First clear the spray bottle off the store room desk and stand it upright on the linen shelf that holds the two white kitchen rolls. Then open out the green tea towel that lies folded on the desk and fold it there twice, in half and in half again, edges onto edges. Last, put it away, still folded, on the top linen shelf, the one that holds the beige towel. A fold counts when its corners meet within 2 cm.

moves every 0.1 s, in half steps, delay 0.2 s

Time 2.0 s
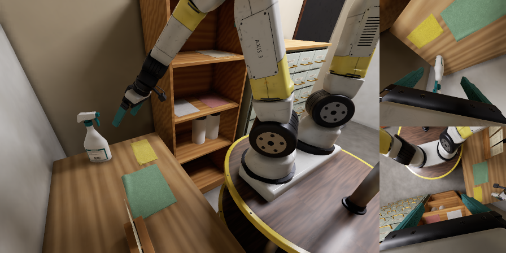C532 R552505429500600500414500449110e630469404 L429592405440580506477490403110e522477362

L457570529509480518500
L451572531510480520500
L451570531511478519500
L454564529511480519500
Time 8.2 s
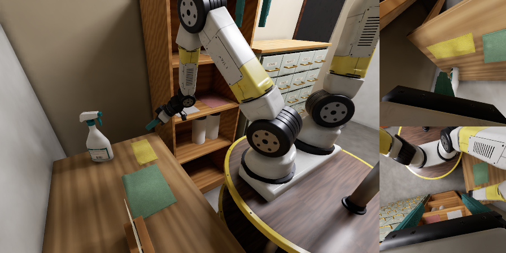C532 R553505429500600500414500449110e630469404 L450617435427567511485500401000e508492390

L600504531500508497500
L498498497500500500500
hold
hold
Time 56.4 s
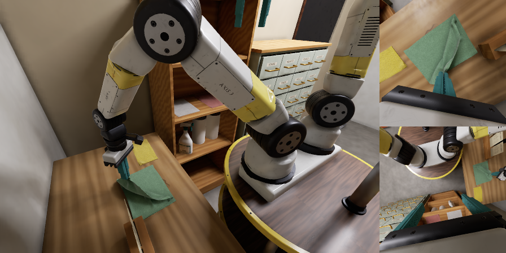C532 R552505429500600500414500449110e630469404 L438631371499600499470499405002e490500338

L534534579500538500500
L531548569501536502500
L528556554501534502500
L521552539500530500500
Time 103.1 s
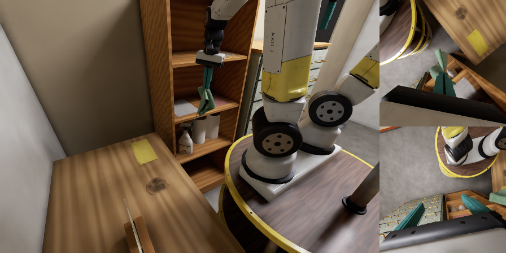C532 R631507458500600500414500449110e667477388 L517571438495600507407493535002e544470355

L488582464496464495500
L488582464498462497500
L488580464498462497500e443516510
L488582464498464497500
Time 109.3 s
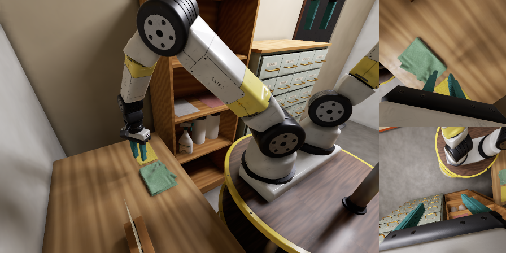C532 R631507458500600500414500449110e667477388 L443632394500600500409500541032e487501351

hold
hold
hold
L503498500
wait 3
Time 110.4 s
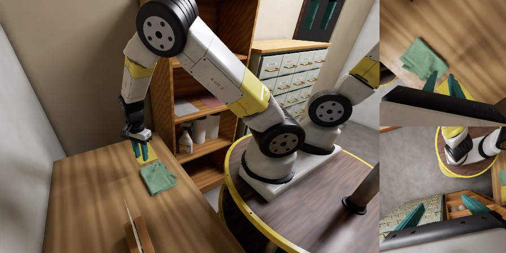C532 R631507458500600500414500449110e667477388 L447634395501600500411501546032e488500352

L587524510500528500540e509490516
L583526511500528500527
L564518510500522500500
L542508506500514500500
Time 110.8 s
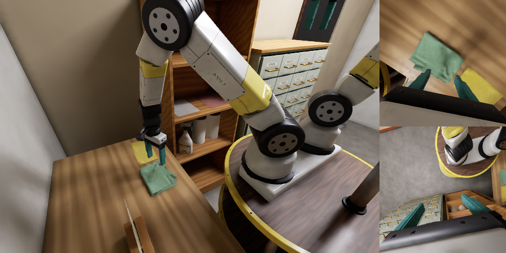C532 R631507458500600500414500449110e667477388 L465639397500600500422500563072e491498355

L521504502
hold
hold
hold
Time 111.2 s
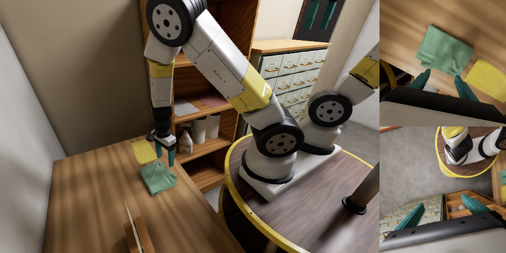C532 R631507458500600500414500449110e667477388 L471641398500600500426500568076e492497358

hold
hold
L502510499502506499500
L503522500502514499500
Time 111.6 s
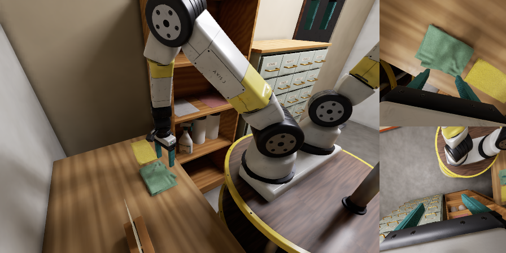C532 R631507458500600500414500449110e667477388 L471641398500600500426500567076e492497358

L504536502500518500500
L506544501501518502500
L503540500501512502500
L502528499
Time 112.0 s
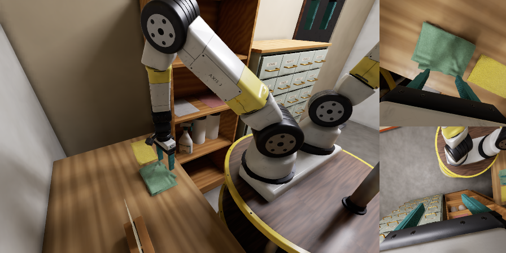C532 R631507458500600500414500449110e667477388 L471649399500600501435499576076e487502360

L500514500
hold
hold
hold
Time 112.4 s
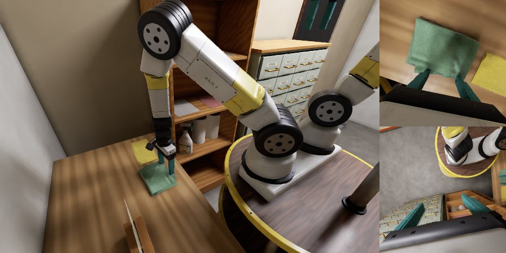C532 R631507458500600500414500449110e667477388 L471653399500600501436499577076e485505363

hold
L502500499
L500502497
hold
L502500499500500500506
L505500496
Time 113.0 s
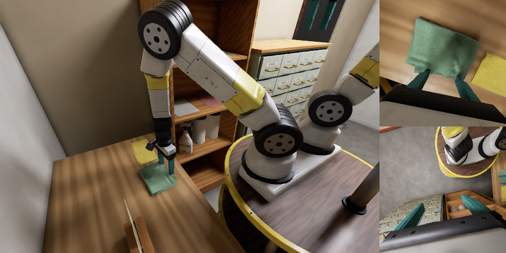C532 R631507458500600500414500449110e667477388 L471653399500600501436499577076e485505363

L505500494500500500512
L505502494
L505502494499500498518
L505500494
L505500494500500500506
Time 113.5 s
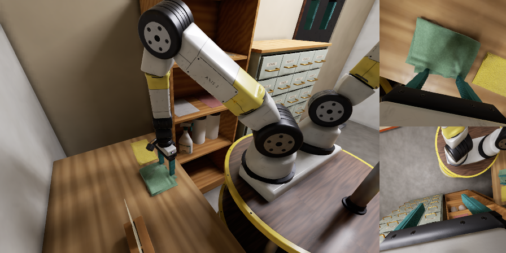C532 R631507458500600500414500449110e667477388 L472653398500600501437499577094e485504363

L507500492
L507502492500500500506
L507502492
L505502494
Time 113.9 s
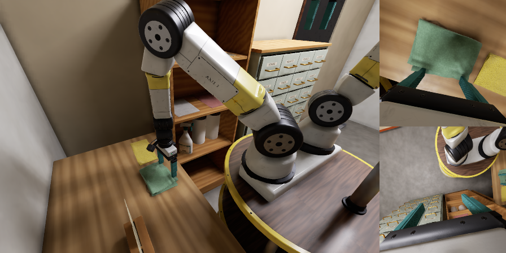C532 R631507458500600500414500449110e667477388 L473653396500600501437499577106e486504363

hold
L503502498
hold
hold
L502488499
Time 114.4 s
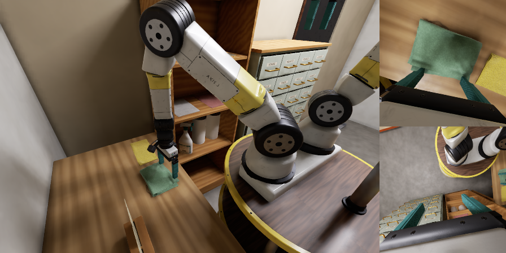C532 R631507458500600500414500449110e667477388 L473653396500600501437499577106e486503363

L503476498497500500500
L507460502
L509450506
L511456504
L511468504
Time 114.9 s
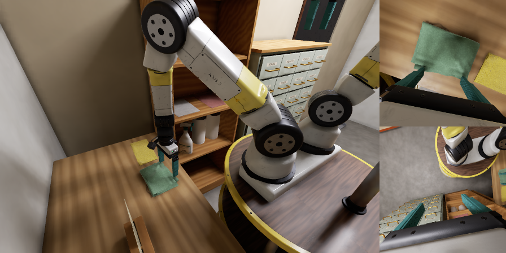C532 R631507458500600500414500449110e667477388 L474646396500600500437500577106e491498360

hold
L503496500
L500498500
hold
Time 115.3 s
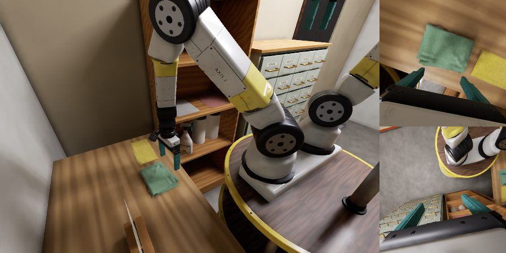C532 R631507458500600500414500449110e667477388 L476641397500600500437500577106e493496358

L500500497500498500494
L506504491502488503500
L509512486506478505500
L510522487508474507500
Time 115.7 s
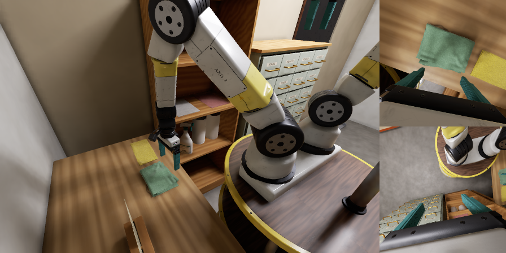C532 R631507458500600500414500449110e667477388 L475641397500600500435500576106e494495359

L510530490505476506494
L508532494502486503500
L505530496501494502494
L503522498
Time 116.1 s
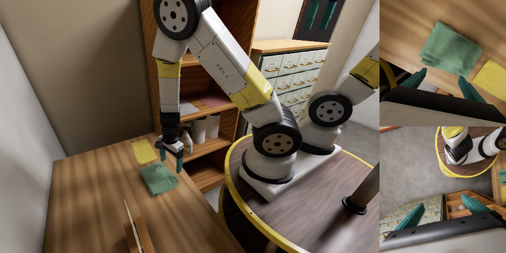C532 R631507458500600500414500449110e667477388 L477647394495600504423494563094e494496368

L502514499500502500495
L499506496500508500500
L497502492500514500500
L497500492500518500500
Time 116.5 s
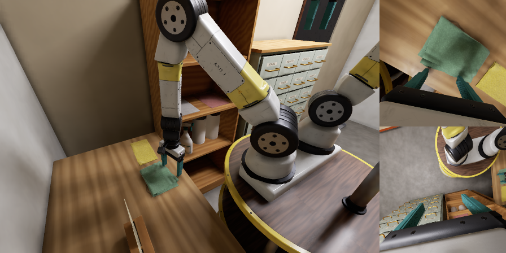C532 R631507458500600500414500449110e667477388 L478651394495600504423494563083e493498373

L498502494500518500500
L496504495496510498500
L499504498495502496500
L502502499498500497500
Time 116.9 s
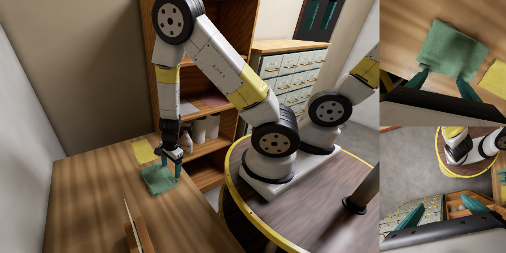C532 R631507458500600500414500449110e667477388 L477652393496600504431494572083e491499369

hold
hold
hold
L502500499
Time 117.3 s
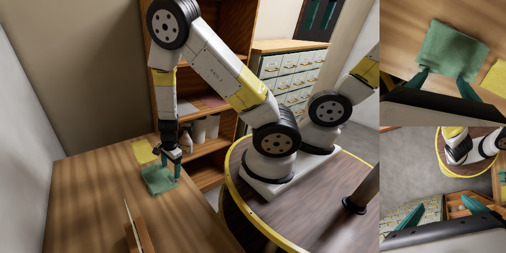C532 R631507458500600500414500449110e667477388 L477652393498600502431497572083e489500367

L502502499
L502504499
L500504500
L500504500
L502504499500500500505
L503502498
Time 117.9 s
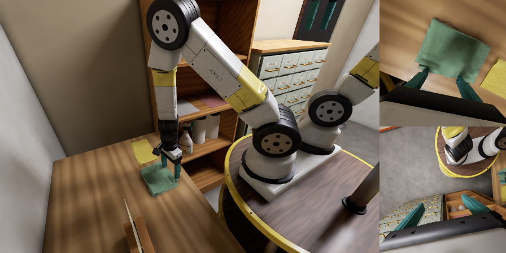C532 R631507458500600500414500449110e667477388 L477653393498600502431497572083e489501368

L505502496500500500509
L505502494
L505502494502500499514
L505502494
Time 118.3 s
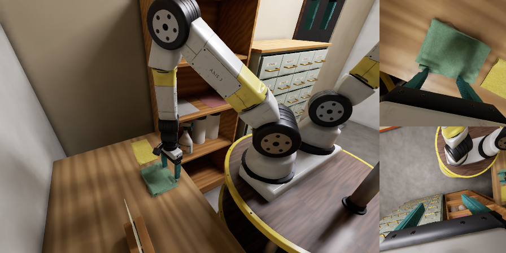C532 R631507458500600500414500449110e667477388 L477653392498600502431497573092e490500368

L505504494500500500505
L505502494
L505502494501498502506
L506502495
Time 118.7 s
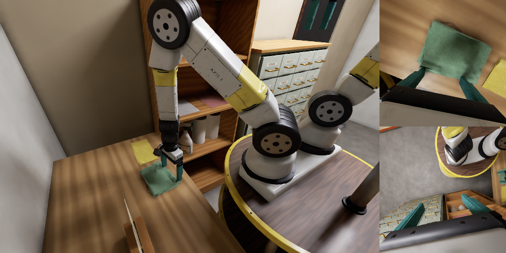C532 R631507458500600500414500449110e667477388 L478653392498600502431497573102e490500368

L505502496502500499500
L502502496
hold
hold
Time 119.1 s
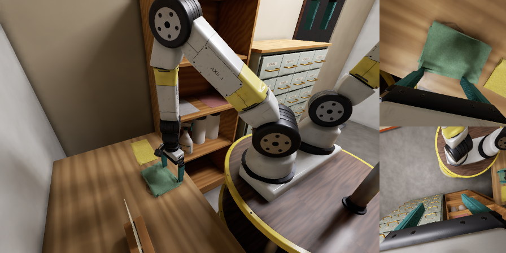C532 R631507458500600500414500449110e667477388 L479653391498600502431497573107e490500369

hold
L500482500
L493464500500496500494
L464456502500486500500
L435454503500478500500
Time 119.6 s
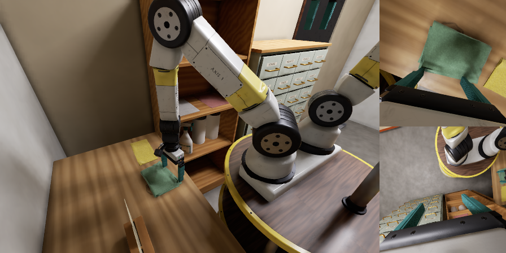C532 R631507458500600500414500449110e667477388 L478650391498600502431497572107e491498364

L414460501499474498500
L406468500500470497494
L408470501502470499500
L416468500500472500494
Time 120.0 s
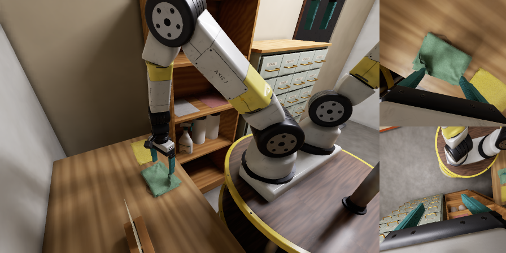C532 R631507458500600500414500449110e667477388 L463641392499600501420499559095e490499352

L436474500499478498500
L457482502500486500494
L480490503
L496496501498498501494
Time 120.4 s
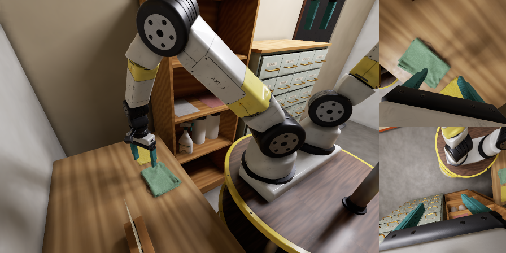C532 R631507458500600500414500449110e667477388 L446636392500600501410500543083e487501350

hold
L502500499501500502494
hold
L502498499500500500494
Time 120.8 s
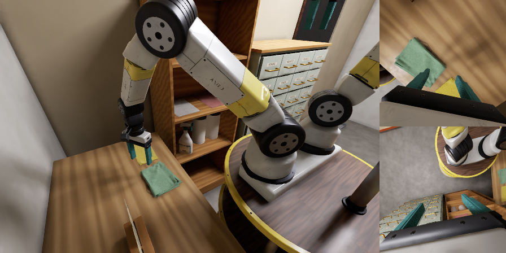C532 R631507458500600500414500449110e667477388 L445635392500600500409500541071e487501351

hold
L502498499500500500494
hold
L502498499500500500494
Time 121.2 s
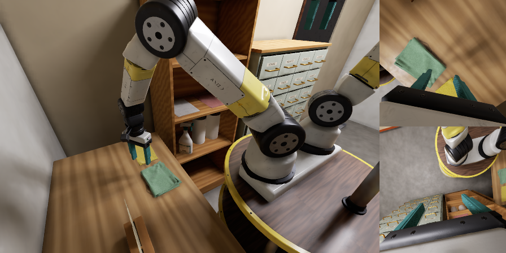C532 R631507458500600500414500449110e667477388 L445635392500600500409500541059e487501351

hold
L503500500500500500494
hold
L502498499500500500494
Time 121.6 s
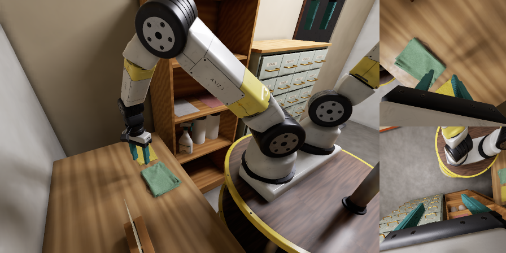C532 R631507458500600500414500449110e667477388 L445635392500600500409500541047e487501351

hold
L502498499501500502494
hold
L516504495500498500494
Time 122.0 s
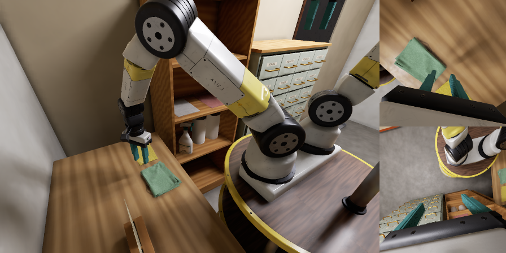C532 R631507458500600500414500449110e667477388 L445635392500600500409500541035e487501351

L548514487499492498500
L574524483500492500494
L585532477500496500500
L589536476500498500494
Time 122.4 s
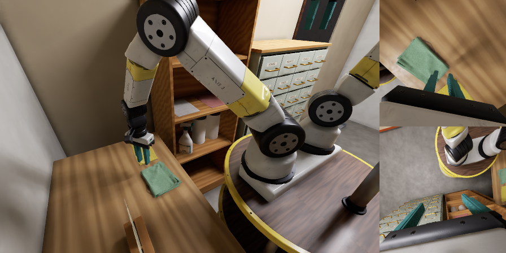C532 R631507458500600500414500449110e667477388 L451637391500600500407500538023e490499352

L587540480
L578542485500500500494
L560540488
L547532486500500500497
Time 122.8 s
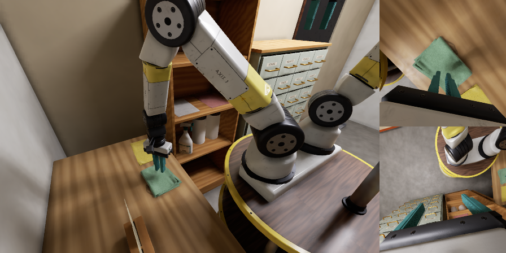C532 R631507458500600500414500449110e667477388 L470646386500600501407499537011e492497360

L540518483
L536506481500500500497
L530502480
L526502481
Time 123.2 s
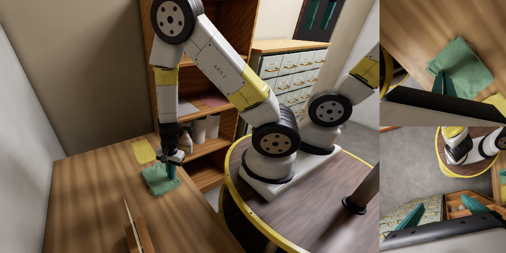C532 R631507458500600500414500449110e667477388 L480652383500600501407499537000e493497371

L518502484
L510502490
hold
L500490500
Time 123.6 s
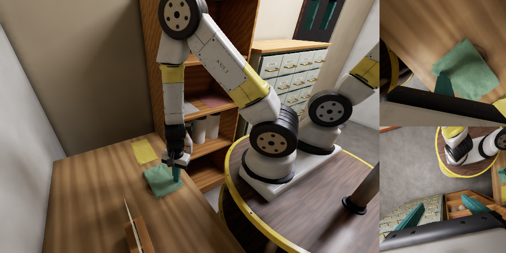C532 R631507458500600500414500449110e667477388 L485653380500600501407499537000e495497376

L493466500
L476448505500500500532
L446446515
L419456525
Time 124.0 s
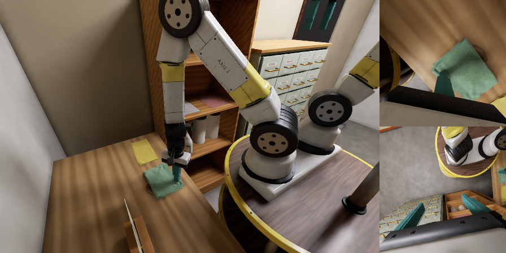C532 R631507458500600500414500449110e667477388 L484648380499600501407499537000e497493363

L407466529
L403474530
L401482528500500500500
L405488526
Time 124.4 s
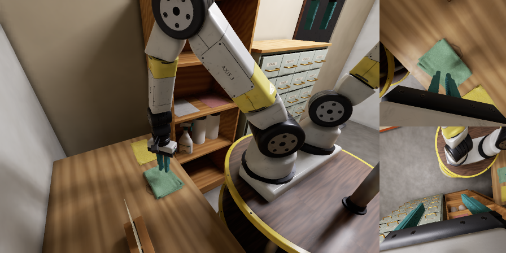C532 R631507458500600500414500449110e667477388 L466639386500600500407500537032e493495351

L415494520
L435496513
L466498508
hold
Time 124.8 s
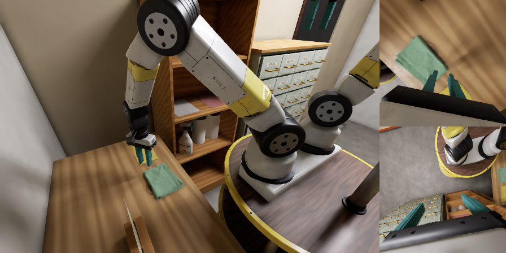C532 R631507458500600500414500449110e667477388 L446637391500600500407500537032e486503350

hold
hold
hold
L505516496
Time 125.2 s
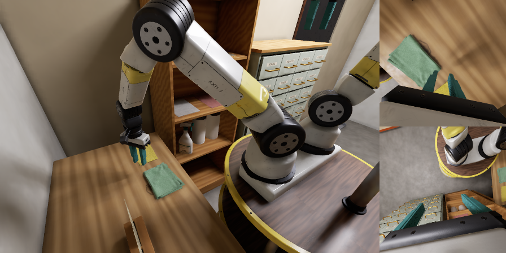C532 R631507458500600500414500449110e667477388 L443637391500600500407500537032e486503350

L510534493
L513550490500498500500
L513558490
L506550495
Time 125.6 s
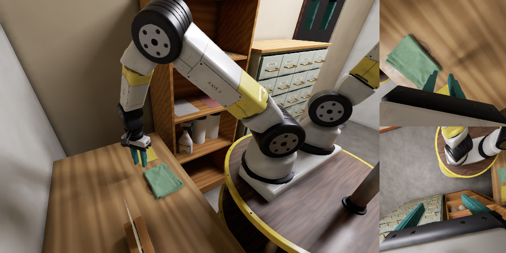C532 R631507458500600500414500449110e667477388 L444642391500600500407500536032e483506352

L502536499
L500518497
hold
hold
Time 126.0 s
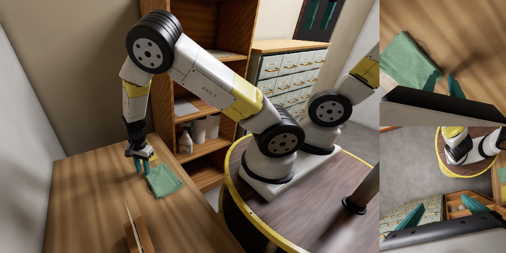C532 R631507458500600500414500449110e667477388 L445652390500600500407500536032e479511354

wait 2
L503500500
L503502500
L502502499
L502502499
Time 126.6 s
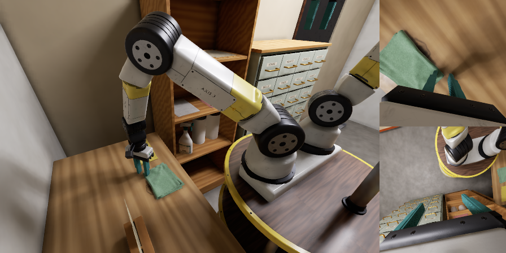C532 R631507458500600500414500449110e667477388 L445653390500600500407500536032e479511354

L503502498500498500494
L508502497
L511502494
L511502494
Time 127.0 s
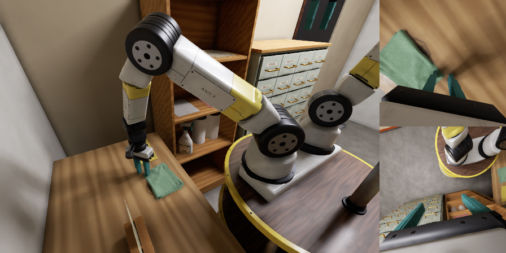C532 R631507458500600500414500449110e667477388 L446653390500600500406500535032e479511354

L511502494
L509502496501500502494
L512502496
L512502496500500500494
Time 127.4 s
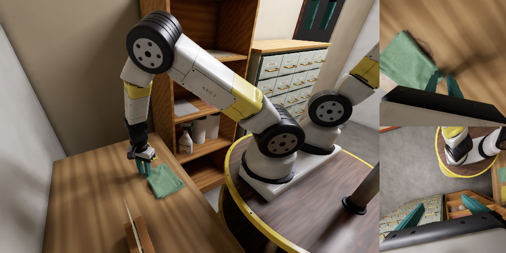C532 R631507458500600500414500449110e667477388 L447653389500600500406500535020e480510354

L509502496
L506502498500500500495
hold
L502502499500500500497
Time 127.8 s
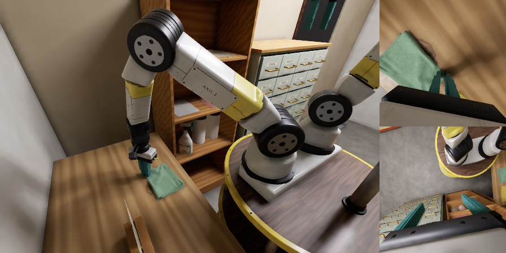C532 R631507458500600500414500449110e667477388 L449653388500600500406500535008e481510355

hold
L502502499500500500497
hold
hold
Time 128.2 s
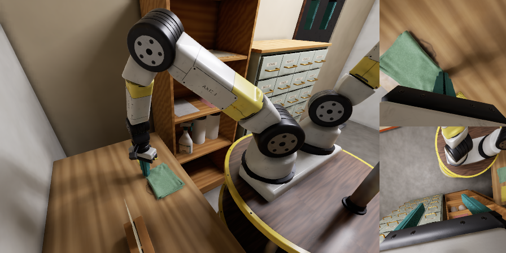C532 R631507458500600500414500449110e667477388 L449653389500600500407500536002e481510355

L509484496500500500504
L517466493
L520450490
L523438491
L526430491502498499500
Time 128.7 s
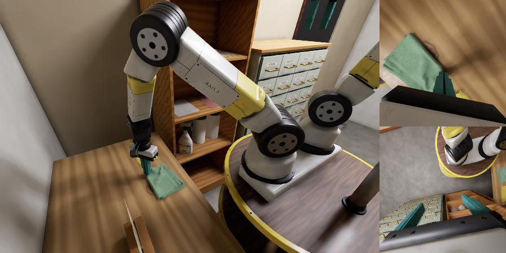C532 R631507458500600500414500449110e667477388 L452647387500600500407500536002e485504353

L531424492
L535416494
L540408497500502500500
L542406504500504500500
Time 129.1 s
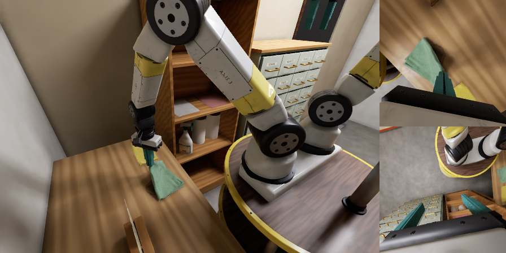C532 R631507458500600500414500449110e667477388 L458630386500600501406499535002e497492348

L540406510499508498500
L537406517500512497500
L535408524502514499500
L531412529500516500500
